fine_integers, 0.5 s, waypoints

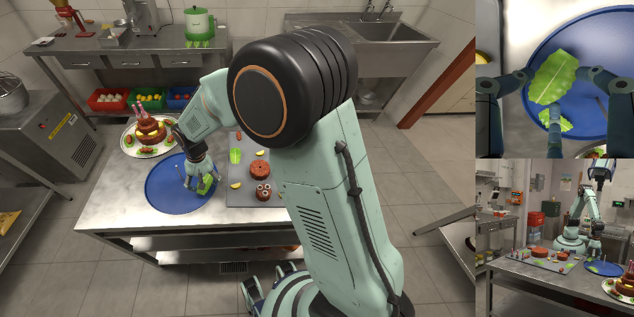R 428 184 905, 0 0 -100, 58 82 0, 60, tips 0 -38 146, 34 19 146, -33 19 146. Base. Head -20 52. Camera 45 185 1497, 59 -21 -78, -34 -94 0
42847,18394,90453,9506,29931,31,6048,0,-3775,14638,3377,1922,14619,-3295,1916,14618,0,0,0,-3421,8992

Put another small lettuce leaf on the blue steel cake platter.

43185,18329,88734,9039,30416,-1547,4552,0,-3453,14576,3122,1658,14530,-3071,1535,14612,-6,23,0,-3423,8991
